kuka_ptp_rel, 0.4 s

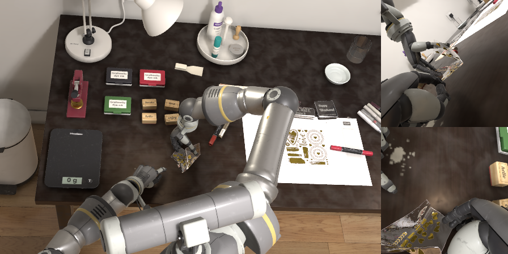R joints -35 113 24 102 94 -48 21, 516 -407 794, -56 -6 -83, 82 9 -56, 71, tips 13 -3 105, 18 79 107, 3 81 105, -11 84 102, -23 81 89. L joints 82 5 -96 85 47 -21 13, 519 -258 763, 6 -37 -93, -16 91 -38, 0, tips 27 -66 80, 24 -92 102, 5 -33 54, -8 -32 50, -18 -32 46. Torso joints 167. Camera -20 426 2360, 31 -48 -82, -72 -68 12

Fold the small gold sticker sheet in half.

R: PTP_REL {A1 -1.24, A2 0.94, A3 0.58, A4 -1.02, A5 0.73, A6 0.68, A7 -0.30}
R: GRIP(55.0)
R: SET_thumb({thumb_x 0.3, thumb_y 14.0, thumb_z 1.3})
R: SET_index({index_x -0.2, index_y -7.2, index_z 0.3})
R: SET_middle({middle_x 0.1, middle_y -5.0, middle_z 0.0})
R: SET_ring({ring_x 0.0, ring_y -5.7, ring_z 0.1})
R: SET_little({little_x 0.3, little_y -5.1, little_z 2.2})
L: PTP_REL {A1 -0.03, A2 0.02, A3 0.06, A4 0.09, A5 -0.10, A6 -0.09, A7 0.04}
